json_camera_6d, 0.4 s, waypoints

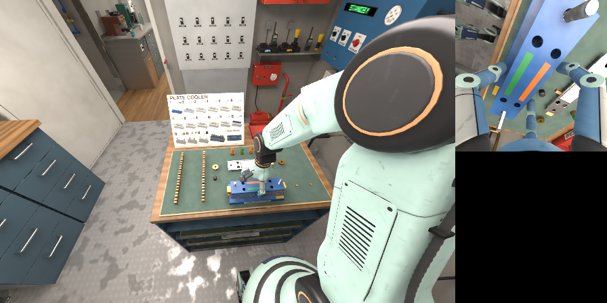R 128 138 666, 0 66 75, -10 -75 66, 91, tips 0 -53 147, 47 27 147, -47 27 146. Base. Head -5 49. Camera 680, 0 -66 -75
{"arm": {"position": [0.128, 0.138, 0.666], "rotation": [-0.995, 0.071, -0.063, -0.095, -0.746, 0.659], "gripper": 0.091, "thumb": [0.000, -0.053, 0.147], "index": [0.047, 0.027, 0.147], "middle": [-0.047, 0.027, 0.146]}, "base": [0.000, 0.000, 0.000], "head": [-0.080, 0.849]}

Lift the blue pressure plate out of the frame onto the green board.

{"arm": {"position": [0.128, 0.139, 0.667], "rotation": [-0.995, 0.071, -0.064, -0.095, -0.747, 0.658], "gripper": 0.064, "thumb": [0.000, -0.041, 0.147], "index": [0.033, 0.019, 0.147], "middle": [-0.033, 0.019, 0.146]}, "base": [0.000, 0.000, 0.000], "head": [-0.080, 0.849]}
